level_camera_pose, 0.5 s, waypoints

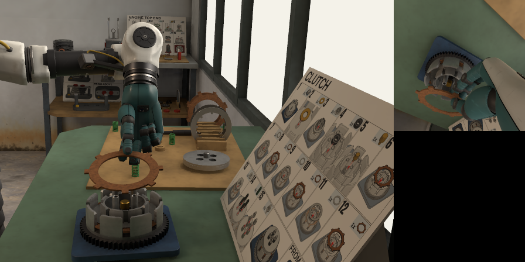R -105 249 724, 5 31 -95, 1 95 31, 0, tips 15 40 124, 23 52 126, 6 53 125, -10 44 56, -22 42 50. Base. Camera 1175, 1 28 96, 100 -4 0
R474562431505531405501595531000t500500500i500500500m500500500r500500500l500500500 B500500500

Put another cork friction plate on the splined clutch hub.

R474564431505530405500595531000t501517493i498490496m499492496
